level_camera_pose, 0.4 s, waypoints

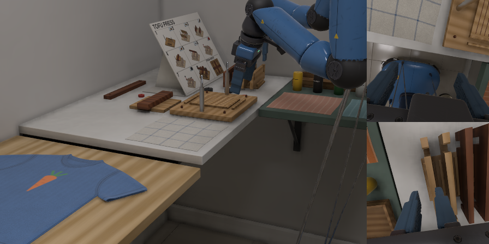R 296 388 1958, 0 100 0, -92 0 38, 25. L 163 352 1415, -16 96 25, 43 -16 89, 94. Base. Camera 506, 0 32 95, 100 1 0
R574597739500600500408500538025 L541588604484596525543484589094 B500500500

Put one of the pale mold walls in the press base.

R571612740
